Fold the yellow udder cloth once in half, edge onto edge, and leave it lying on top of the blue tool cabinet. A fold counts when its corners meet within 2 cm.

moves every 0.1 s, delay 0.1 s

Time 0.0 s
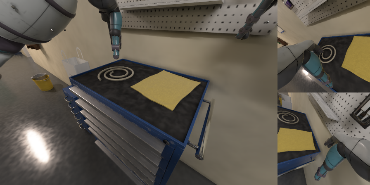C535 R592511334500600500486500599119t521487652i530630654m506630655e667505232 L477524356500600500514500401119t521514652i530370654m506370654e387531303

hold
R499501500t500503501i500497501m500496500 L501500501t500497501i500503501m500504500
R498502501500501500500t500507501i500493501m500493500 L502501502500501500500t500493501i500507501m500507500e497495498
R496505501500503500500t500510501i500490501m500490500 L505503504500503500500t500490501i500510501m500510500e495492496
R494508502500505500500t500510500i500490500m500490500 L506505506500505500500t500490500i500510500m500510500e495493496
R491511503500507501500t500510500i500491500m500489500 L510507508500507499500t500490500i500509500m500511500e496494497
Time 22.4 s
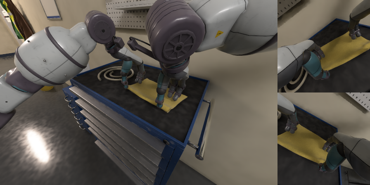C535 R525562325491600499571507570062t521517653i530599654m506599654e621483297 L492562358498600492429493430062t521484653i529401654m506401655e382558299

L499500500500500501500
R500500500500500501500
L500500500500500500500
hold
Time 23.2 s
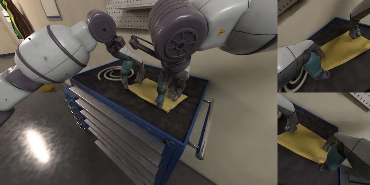C535 R525562325490600498571508570062t521517653i530599654m506599654e623484297 L492563358498600491429492430062t521484653i529401654m506401655e382556299

R500504500 L501504500
R500503500 L501503500
R500502500 L500502500
hold
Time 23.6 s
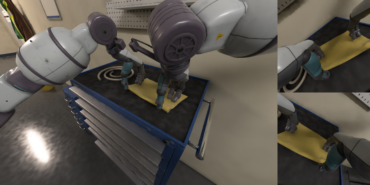C535 R525564325490599498571508570062t521517653i530599654m506599654e622485297 L492564358498600491429492430062t521484653i529401654m506401655e382557299

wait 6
R500501500 L500501500
R500502500
R499502500 L499502499
R498502499 L498501499
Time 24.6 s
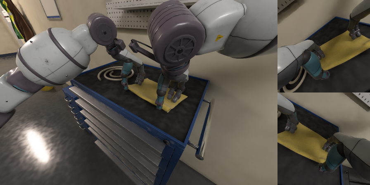C535 R525564325490600498571508570062t521517653i530599654m506599654e622485298 L492564358498600491429492430062t521484653i529401654m506401655e382557299

R497501498 L497500498
R497500497 L497500498
R496500498 L497500498
R497500498 L498500498
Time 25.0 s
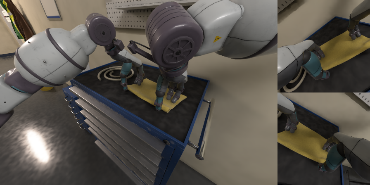C535 R524564325490600498571508570062t521517653i530599654m506600654e621484298 L491565357498600491429492430062t521484653i529401654m506401655e381558298

R498500499
L500501499
Rm500499500 Lm500499499
hold
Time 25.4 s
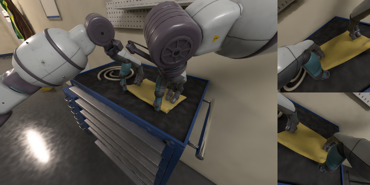C535 R523564324490600498571508570062t521517653i530599654m506599654e620484298 L490565356498600491429492430062t521484653i529401654m506401654e381558298

L500500500
R500498500 L500498500
R500496500 L500495500
R500492500499500501500 L500492500499500501500m500500501
R500490501 L501490500
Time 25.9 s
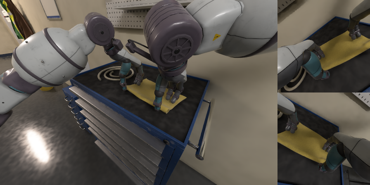C535 R523564324490600498571508570062t521517653i530599654m506599654e620483298 L490564356498600491429492430062t521484653i529401654m506400654e381557298

R502491502498500502500 L502490502498500502500
R504493503498500502500m500501500 L503491504497500503500
R508494506497500503500 L508493508497500503500
R512495509497500503500e518512493 L514494511498500503500
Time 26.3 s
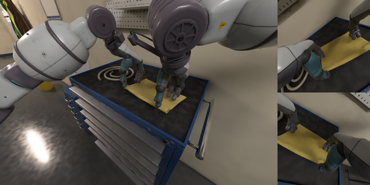C535 R524560325488599495571512570062t521517653i530599654m506599654e624484295 L491559357494599487430487430062t521484653i529401654m506400655e385553302

R517497513498500503500 L519497515498500502500
R521499516498500502500 L523499518498500502500
R524501517 L525502520
R524501517 L525502521
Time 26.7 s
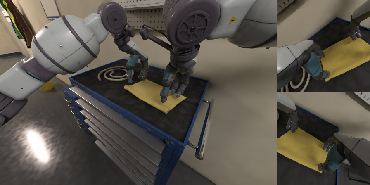C535 R531559330484598491570517569062t521517653i530599654m506600654e633490291 L499559364491598484430482431062t521484653i529401654m506400655e396550308

R522503516e517515491 L523503519
R519505515e514515493 L520504515
R515508512 L516506511
R511508508 L511508508
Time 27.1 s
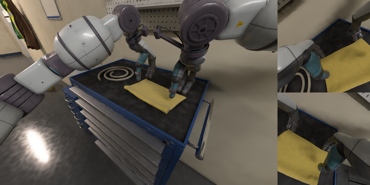C535 R539560336484598491570518569062t521517653i530599654m506600654e638495288 L507560370491598484430482431062t521484653i529401654m506400655e403549311

R506507505 L506507505
R502507502 L502507502e499501499
R500506501 L500506501
R500504500 L499504500
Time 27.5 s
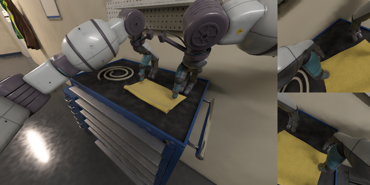C535 R542563339484598491570517569062t521517653i530599654m506600654e640497287 L511563373491598484430482431062t521484653i529401654m506400655e406550312

L500503500
hold
hold
hold
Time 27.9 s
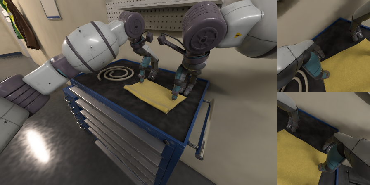C535 R543564339484598492570517569062t521517653i530599654m506600654e640497287 L510564373491598484430483431062t521484653i529401654m506400655e405550312

R499501499 L499501499
R498501498 L498502498
R496501496 L496502497
R495500496 L496501496
R495500496 L495500496
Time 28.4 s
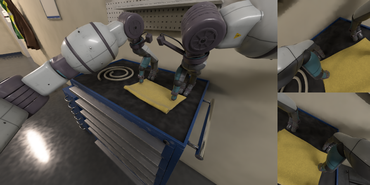C535 R541565338484598492570517569062t521517653i530599654m506600654e639497288 L509565372491598484430483430062t521484653i529401654m506400655e404551311

R495499496 L496500496
R495499496 L495500496
R495499496 L495500496
R496500497 L495499497
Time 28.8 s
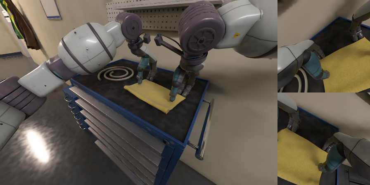C535 R539564336484598492570517569062t521517653i530599654m506600654e638495289 L507565370491598484430483431062t521484653i529401654m506400655e402552311

R496500497e498501504 L495499497
R496500498e498502504 L496499498
R496501498 L496500499
R497500499 L497501499
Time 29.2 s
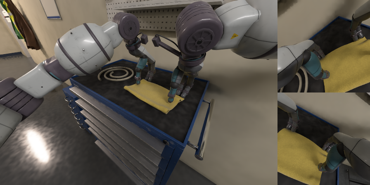C535 R538565335484598492570517569062t521517653i530599654m506600654e637496290 L506565369491598485430483430062t521484653i529401654m506400655e400552310

R498499499 L498500499
hold
L500500499
hold
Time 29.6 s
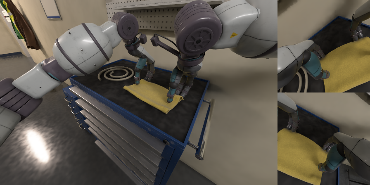C535 R537564335484598492570517569062t521517653i530599654m506600654e637495290 L505565369491598484430483431062t521484653i529401654m506400655e400552310

hold
L500498500
R500500499501500499500 L500497500501500499500
R499500499502500498500 L498498499502500498500
R498501499502500498500 L497500498502500498500
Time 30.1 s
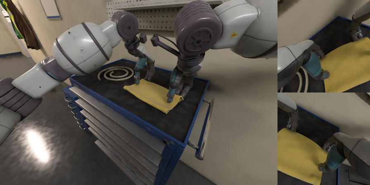C535 R537564334485599493570516569062t521517653i530599654m506600654e636494291 L505564369492599485430484430062t521484653i529401654m506400655e399553309

R498501499502500498500 L496500497502500498500
R499502498503500497500 L497501497503500497500
R499502498503500497500 L498503497503500497500
R498503499503500497500 L498504498503500497500
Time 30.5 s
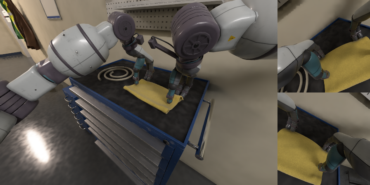C535 R537565334489599496571511570062t521517653i530599654m506600654e634493292 L504564368496599489429489430062t521484653i529401654m506400655e395555307

R499503500503500497500 L498504499503500497500
R499503500503500497500 L499504499503500497500
R499502499502500497500 L500503499502500497500
R499501499502500498500
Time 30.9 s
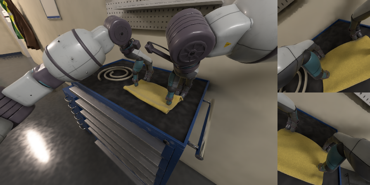C535 R536566334493600500571505570062t521517653i530599654m506600654e631491294 L503566367500600493429495430062t521484653i529401654m506400655e392558305

R500501500 Lm500501500
hold
hold
hold
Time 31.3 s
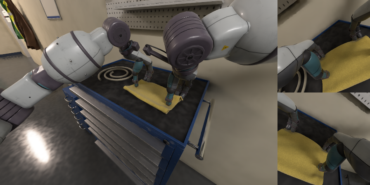C535 R536566334494600502571503570062t521516653i530599654m506599654e631491294 L503566367501600494429496430062t521484653i529401654m506401655e392558305

Rm500499500
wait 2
R500501500t500500501 L500501500
L499502500501500499500
hold
R499501500500500499500t500501500
Rm500500501 Li501500501
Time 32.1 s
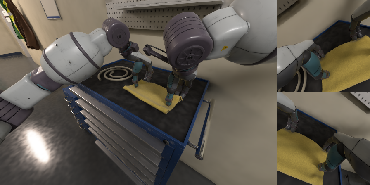C535 R536566334494600502571503570062t521517654i530599654m506599654e631491294 L503566367502600495429498430062t521484653i529401654m506401655e392559305

L500502500
Lm500499499
hold
hold
Rt500499499m500501499 Lt498515500i500500499
